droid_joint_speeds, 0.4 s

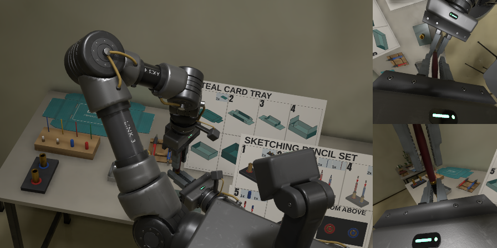R joints 50 -16 -89 92 12 -32 -135, 372 374 924, 31 95 0, 95 -31 -1, 10. L joints -17 139 24 135 -53 29 65, 369 361 981, 0 0 -100, -99 15 0, 22. Torso joints 606. Base. Camera -541 -9 1950, 71 28 -65, 43 -90 9

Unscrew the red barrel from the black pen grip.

[0.00, 0.00, 0.00, 0.00, 0.00, 0.00, 0.00, 0.94, 0.00, -0.01, 0.00, 0.00, 0.00, 0.00, -1.17, 0.80, 0.000, 0.000, 0.000, 0.000]
